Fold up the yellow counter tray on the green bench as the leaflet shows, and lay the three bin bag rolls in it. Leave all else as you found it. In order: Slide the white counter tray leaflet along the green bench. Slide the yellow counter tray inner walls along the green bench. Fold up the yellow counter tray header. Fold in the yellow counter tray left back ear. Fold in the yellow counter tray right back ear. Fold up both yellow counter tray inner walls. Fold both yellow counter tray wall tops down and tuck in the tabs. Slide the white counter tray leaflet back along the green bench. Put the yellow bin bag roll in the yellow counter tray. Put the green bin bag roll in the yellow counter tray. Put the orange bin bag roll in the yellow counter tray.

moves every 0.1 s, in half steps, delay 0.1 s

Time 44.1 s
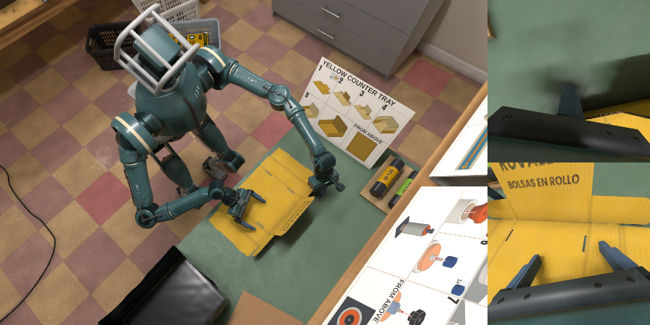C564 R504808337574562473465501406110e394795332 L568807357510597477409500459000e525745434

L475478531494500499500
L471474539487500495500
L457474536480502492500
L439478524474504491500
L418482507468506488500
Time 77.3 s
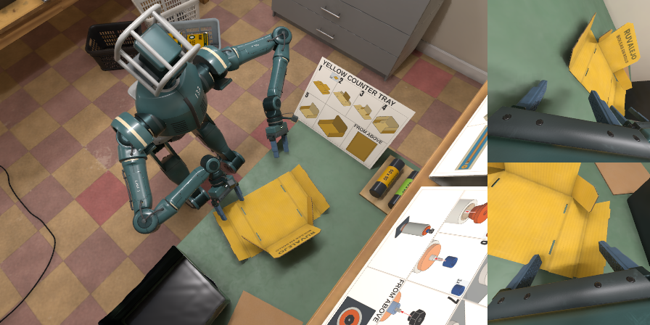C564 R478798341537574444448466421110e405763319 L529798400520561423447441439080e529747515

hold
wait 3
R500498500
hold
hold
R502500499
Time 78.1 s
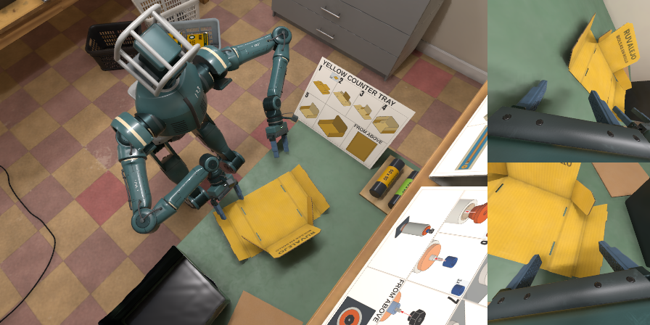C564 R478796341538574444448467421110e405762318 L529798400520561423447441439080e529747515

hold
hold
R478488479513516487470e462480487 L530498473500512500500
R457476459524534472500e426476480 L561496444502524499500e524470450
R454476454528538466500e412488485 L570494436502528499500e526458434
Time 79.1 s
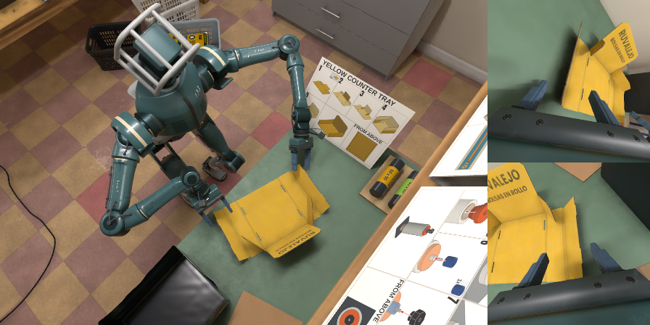C564 R467793329547575454420515442080e380759315 L549797381498562421432441455080e536743497

R499536491526510460500 L514498467498508501500
R504530499524506464500 L499502474498504501500
R512520507520504469500 L490506478498502501500
R522510511514502474500 L480506485498500501500
R530506516511500478500 L474510491
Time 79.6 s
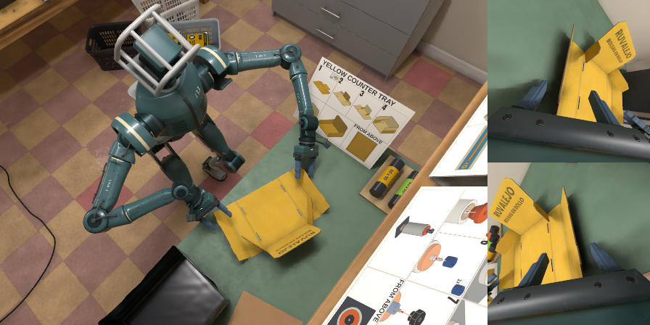C564 R468799329567566465426552456080e362763319 L550797373493561421430440460080e538747488

R528504517509498484500 L474508494
R522502514504498492500 L479506497498500501500
R513500508502498496500 L487502499
hold
hold
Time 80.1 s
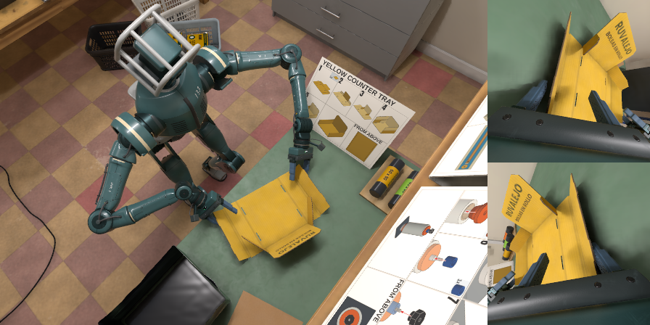C564 R474800333574560470433561459080e364767320 L545799372493560420431440461080e538746488

hold
R513504508496500505500 L484504491503500498500
R525508515493500512500 L470506481507500493500
R527512515487500523500 L469510480514500478500e501434451
R521514513480500535500 L477516487521500467500e496424437
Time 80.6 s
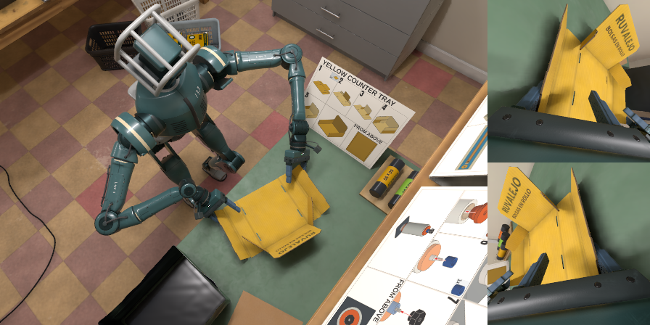C564 R477801334570564468429556457080e369769319 L541800370496563423428444458080e538743485

R518518512474500544500 L482518491527500458500
R518522512470500549500 L483526490530500451500
R518520512473500545500 L485522488525500454500
R517514510481500532500 L485514488517500469500
R515508512490498517500 L479508495509498484500
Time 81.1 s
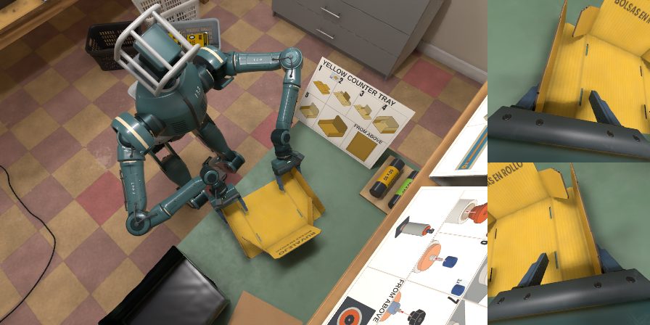C564 R481807336541576450415512449082e396771319 L537805367524575439414487450082e537732469

R509504513498492504500 L472504505504496495500
R505500518502486499500 L462502519501492502500e500500500
R502500521504482495500 L453502530499488506500e501504504
R500500522504478495506 L447502539497484507506e502508511
R498500526504474495500 L441502545497482507500e502510511
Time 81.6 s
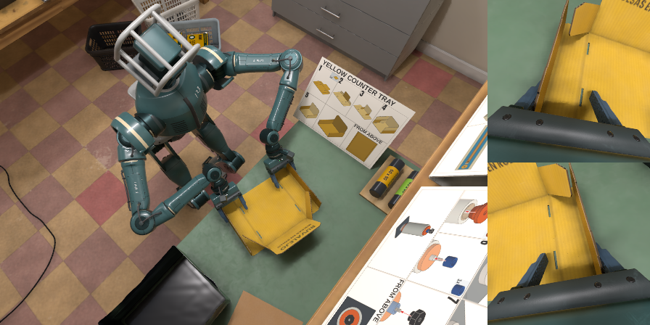C564 R480807338540576450419504442084e400771320 L532806373536576445420495441084e537732466

R499500527505472494500 L440502543497480507500e502510503
R502500528505474494500 L443502541497482507500e502510499
R502500528507476496500 L448502533499484506500e502508492
R504500527507480496500 L455502526499488506500e500508490
R506500523505486494500 L464502515497494507500e499506491
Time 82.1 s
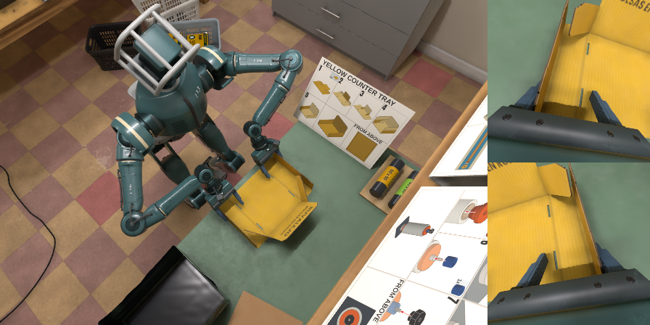C564 R477807342549577458431504427084e392769318 L522805386546575453432495427084e537733467

Le499504496
R510500518507494496500
hold
hold
R512494514 L488496486499502506500
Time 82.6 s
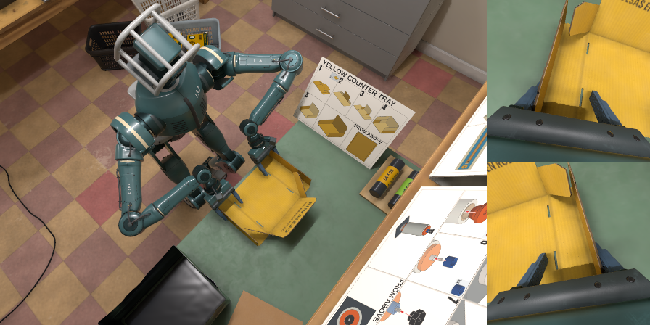C564 R477807342550576460434504425084e391768318 L519806388547576454435495425084e537733466

R514486510 L489488483
R515476512 L486478483496502505500
R513472515 L485474486
R515466522 L483470485
R517464525 L480466482
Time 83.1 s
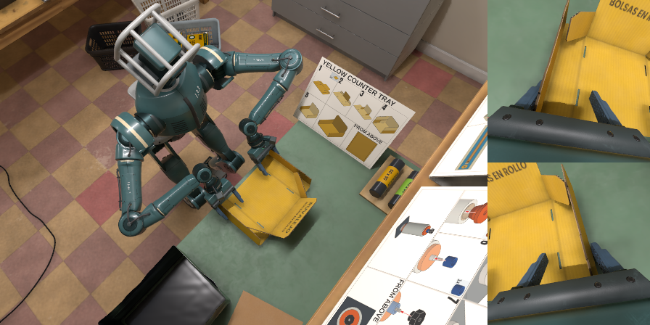C564 R478802342550577460434505425083e392767317 L519801387547576455436495424083e536731466

R521464527 L477466477
R523470530 L475470474
R527474533 L473474470
R524482528505496497500 L478482474e493488478
R502500503509498492500 L499500498493502507500e503500519
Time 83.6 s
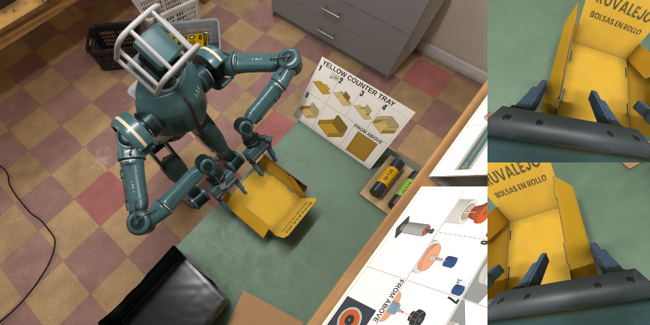C564 R483793348552576462435506424081e400764318 L514792381546576454435493425081e535727462

R479516476518498488500e419504487 L522514526487502516500
R463522463539494483500e361496488 L535518544479502536500
R457516459557492481514e336484497 L535514549474506554514
R473510470566490479500 L526510531474512561500
R495508482566486479500 L519508506473516560500
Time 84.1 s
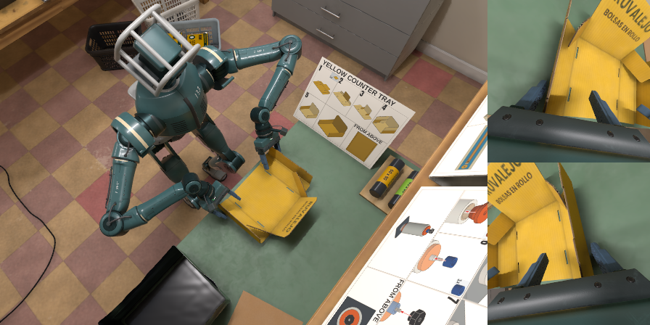C564 R476796341562577489441537429086e377763316 L520795389521577440439462430087e537732485

R513508484559484480489 L517508486472516555489
R525504483547486480500 L519504475474512544500
R534500482538490484500 L524500467478508535500e502540503
R539492476527494486500 L533492463481506525500
R540486473518496488500 L535490466487504516500
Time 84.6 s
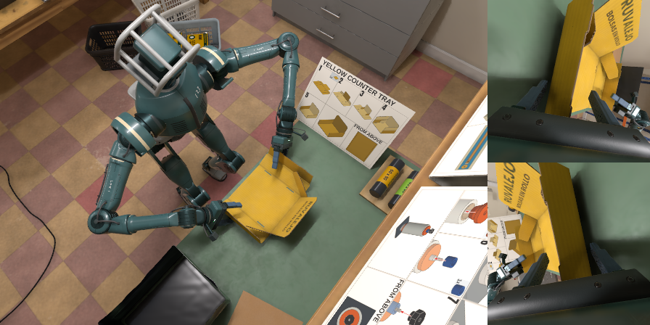C564 R481798336573562529457574449080e366764319 L525797384483562424457425449080e535741499

R523490484 L520490479492502506500
R507498496
hold
hold
hold
R513492508492504503500 L496490491501496497500
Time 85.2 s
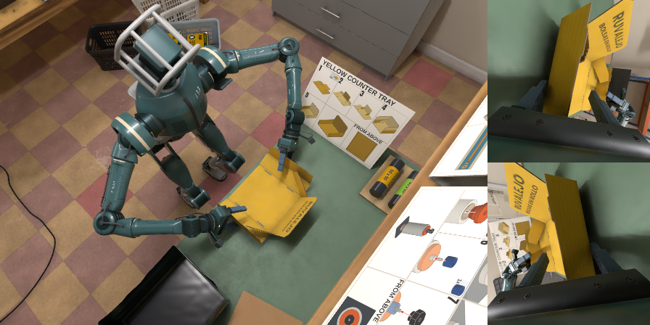C564 R486796333575558533460579453080e370767318 L529795381479557421459421454080e536746497

R526482514485506506500 L490478482500492493500
R527478518480508506500 L487474480498490489500
R521482520477510506500 L486480483498490489500
R518488519479510505500 L484486484499490488500
R518494519483508504500 L483492482499492491500e502474474
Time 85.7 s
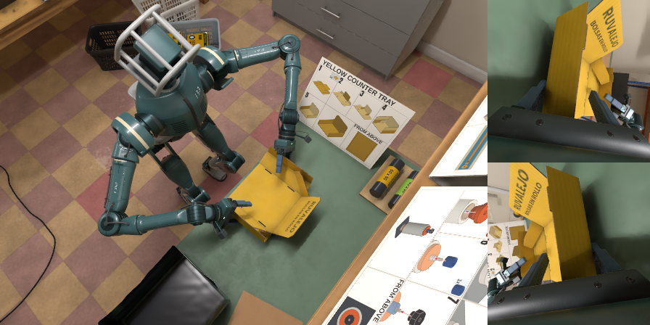C564 R490792336574564520454570445080e376764317 L527791377488558419457424452081e536739494

R518502519488506503500 L481496479498494494500e504492473
R518506519489504502500 L482500481
R513506515 L487500487
hold
L495498496498500501500
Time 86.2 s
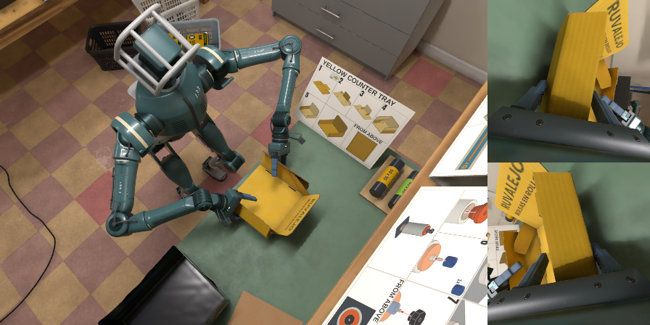C564 R494792340572569509449561439081e383764316 L524790373496558419455426449081e537736489

hold
hold
R502510506 L495508496
R503520505 L495518496
R507524503504494499500 L498524497498500504500
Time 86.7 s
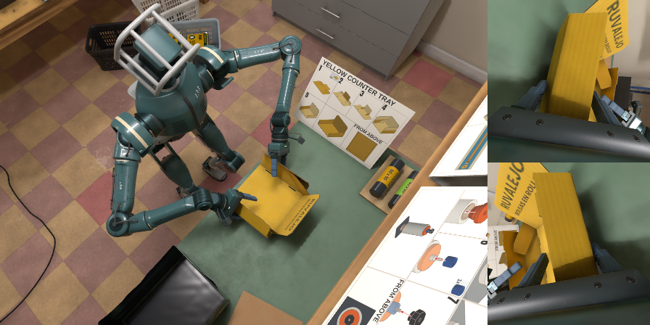C564 R494793340572569508449561439081e383764316 L524790373497559419455427449081e537737489

R509520499506490501500 L499526498501500504500
R505514497507486507500 L498518501504506507500
R498508494507484514500 L502510503510512508500
R491502487505484518500e515480494 L512504507516512506500e497464481
R484502480501488519500 L516504513522512500500e499488491
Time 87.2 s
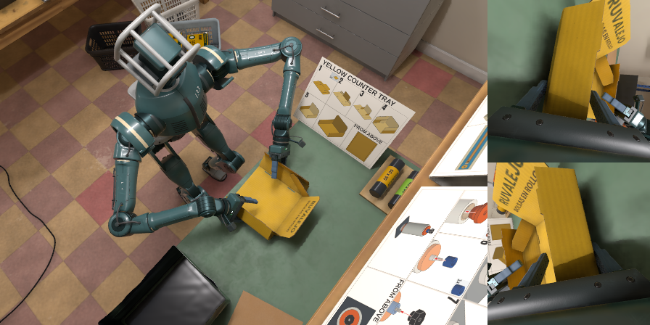C564 R495798339567573517451560437080e385765316 L524796374491562422456427448080e537735486

R481500476494494516500 L512502518526508492500
R480498477490500510500 L513500520526502482500
R481494476487504506500 L514498517525498476500
R485492481488504503500 L512496514520496477500
R492492491491502501500 L508496509512496485500
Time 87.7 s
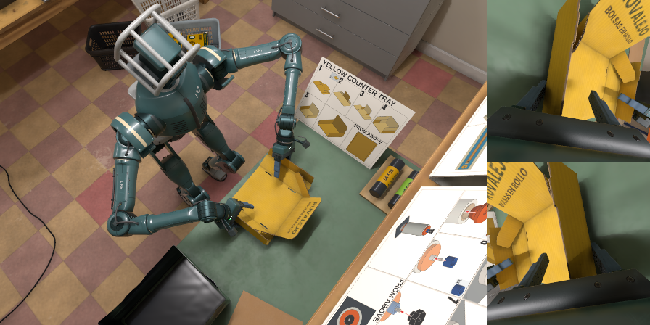C564 R490797333557581515447550432080e385760315 L528796378495578438446445436080e536727483

L503498505504498492500
L501500502
hold
R502500499
R508510497491498508500 L502510496511500495500
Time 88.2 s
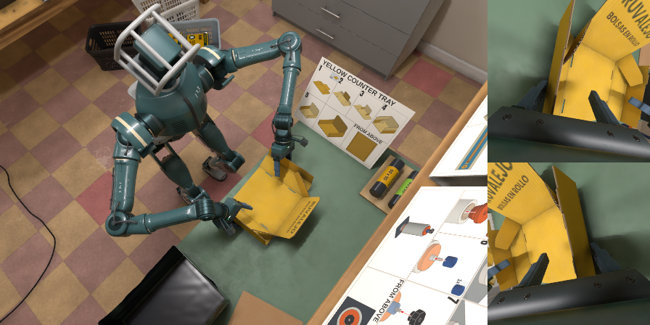C564 R489796332556582512446547430080e384759315 L529795379502582442444453432080e536724481

R515520497480496521500 L505522489525498488500
R520518501480496523500 L503520486529498485500e488472429
R519502506484498518500 L497504485521498488500
R517488515488498511500 L489488481513500491500
R517480522492498506500 L483480478508500494500
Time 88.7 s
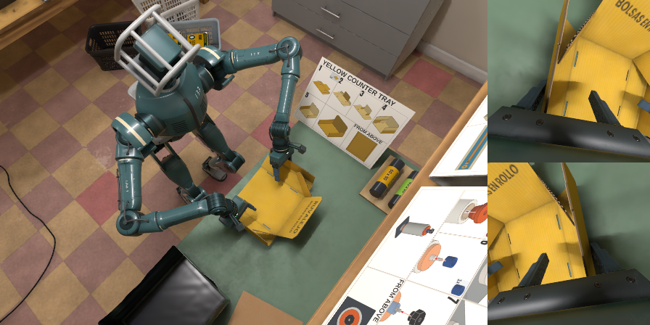C564 R492799332544590501442529424080e396757315 L529798377511590457441471424081e534719469

R521480527494500502500 L479478473504500495500
R523482530496502498500 L476478472499500496500
R522484529 L478482474495500496500
R517488525502500492500 L483484478489498498500
R513490520508502483500 L486486483476498507500
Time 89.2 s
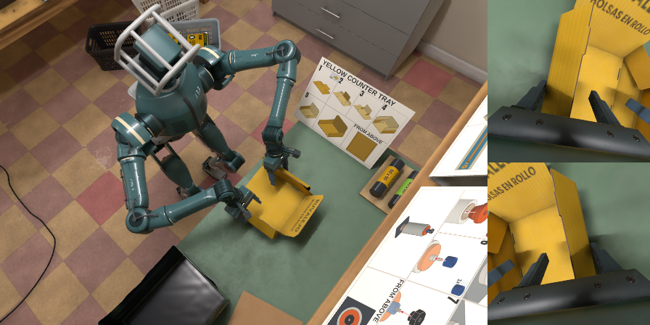C564 R497794338541591495441523422081e404755317 L525793371516591461440477423081e531715460

R510494515517502472500 L489486488461498517500
R507498510524502467500 L494490495455498523500e523532566
R502504503525504469500 L498492501455496523500
R497510499526504470500 L504494507455494523500
R495516496529504471500 L509498513456494525500
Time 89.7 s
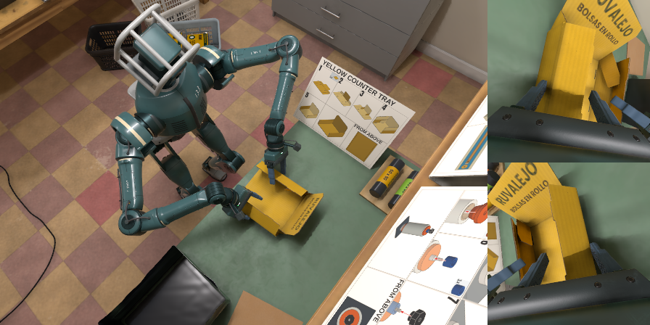C564 R498791339561579503446544428081e395759316 L523790369508576435448447433081e535721473

R496520498521502478500 L508500512469496519500
L502502503485500510500
hold
hold
L499504498
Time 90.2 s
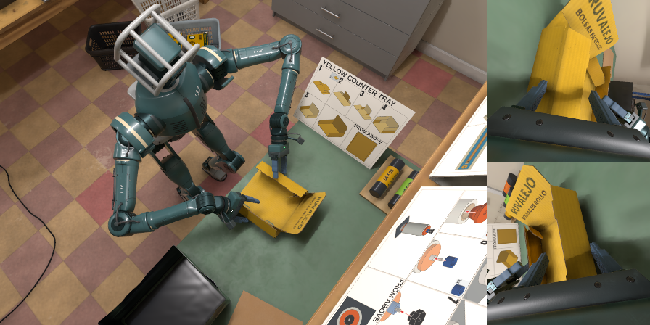C564 R497791337571569509451559435081e385763316 L525789372502560420457428445080e537732485

R505508511
R504500509506496498500
R502486506506494498500 L498502497
R506478508506494498500 L498500497
R510478510 L499500498
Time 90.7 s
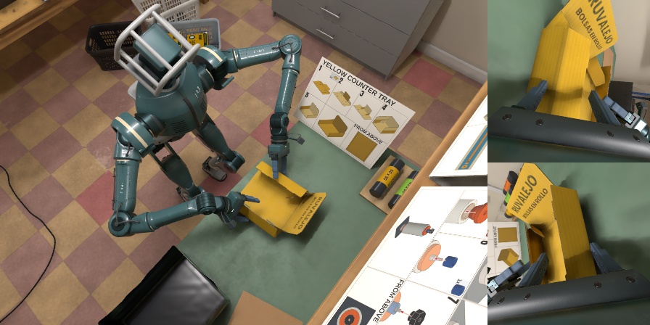C564 R497791338571569512453560435080e385763316 L525789372501560420457428445080e537732485

R515486522e516492499
R521490527 L499500498
R523494530 L499500498
R520498530
R515500522
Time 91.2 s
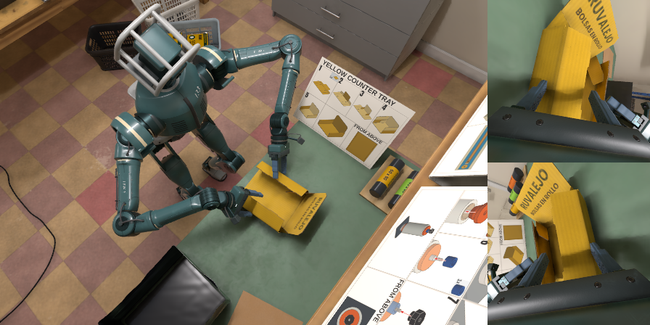C564 R501787343571569514454560435081e391761316 L525789372501560420457428445081e537732485

hold
R502502499499498503500 L502502499504502499500
R494506487497496509500 L507504503512504497500
R485510474494494519500 L516510509527506494500e494464477
R479516461491490526500 L523516516539508490500e495476472
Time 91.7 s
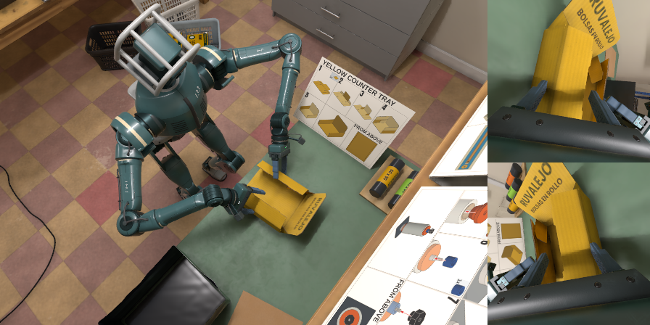C564 R502787344569571514453558434080e393761316 L525789372501563423456431443080e537728484

R477522455490488531500 L524520525544512490500e497486471
R474528455488490532500 L525522529545512491500e496484469
R479528461487494528500 L522520526538508489500
R485528471489496522500 L518518519528504488500
R493524486490498514500 L511514512519500489500
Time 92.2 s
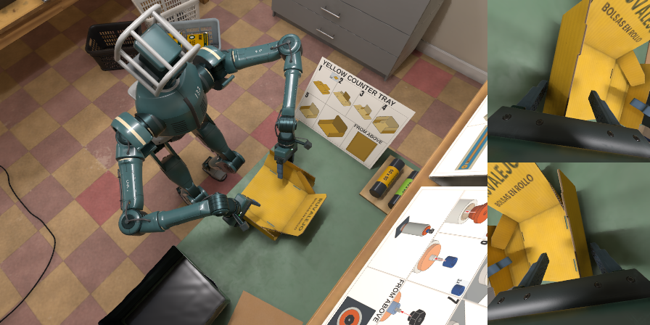C564 R496794333547588510446537424080e398756316 L531795378502587451445460427080e535723476

R501518497493500507500 L504512502513500494500
R502512503 L499506498507500496500
hold
hold
hold
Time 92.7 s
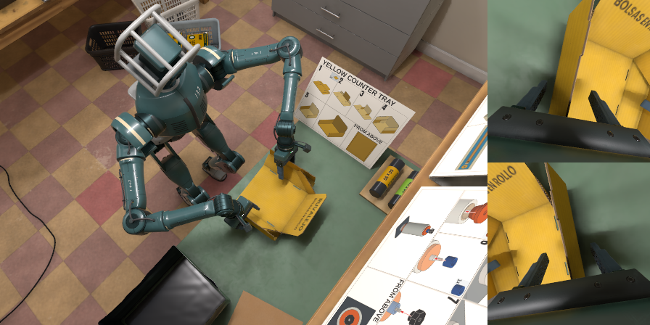C564 R496798331540591506444529422080e400756316 L533797379508592460443471423080e535721471

R512506507503498505500 L500498493502502506500
R523512516508496509500 L498498487502502511500
R524512518 L494500485501502509500
R516504516 L490498485
R511490517498500501500 L487492485502500499500
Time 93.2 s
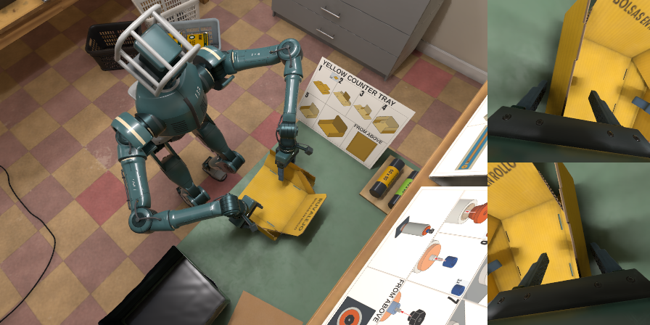C564 R499800334536593510445530422080e406757317 L532797377502592461443469423080e535723470

R513482520497500502500 L487490485
R517480522496500501500 L488490482501498494500
R520484525495502496500 L487490480499498491500
R519486524493504490500 L486492483494498492500
R515486522496504483500 L489492488485496496500
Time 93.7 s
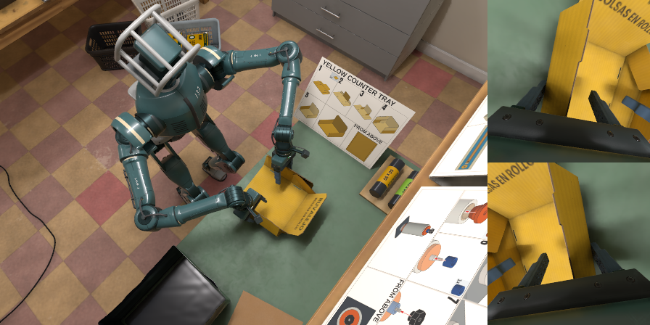C564 R503796339536593507444528422080e411755319 L529794373506592462443472423080e533720464

R510486515508506473500 L496488493470494501500
R503486505520508462500 L500484500455492509500e512512564
R497488495530508458500 L504484507448490516500
R490488490533508456500 L506486513444490521500
R488492486530508463500e423530497 L507492514451492521500
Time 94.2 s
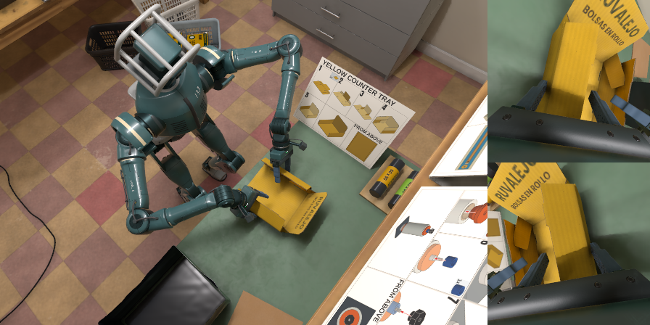C564 R505792342560579513449550430080e400760317 L528791372507577436450448431081e535722476

R490494485526508468500 L507496514460494520500
R494496492516506482500 L506498508476496511500
R498500497505502494500
hold
hold
